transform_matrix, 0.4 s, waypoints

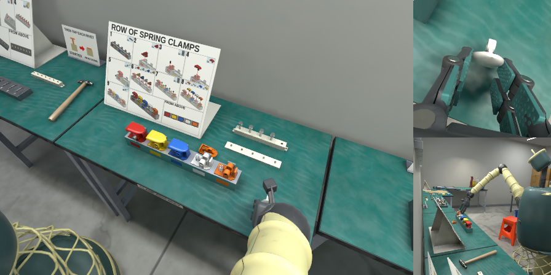R 667 -530 36, 45 22 -87, 44 -90 0, 35. Base. Camera 377 -571 637, 48 42 -77, 67 -74 1
matrix: 0.775 0.445 0.448 0.667 0.388 -0.896 0.218 -0.530 0.499 0.005 -0.867 0.036; gripper: 0.035
base: 0.000 0.000 0.000

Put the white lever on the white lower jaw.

matrix: 0.895 0.287 0.342 0.647 0.267 -0.958 0.105 -0.507 0.358 -0.002 -0.934 0.066; gripper: 0.027
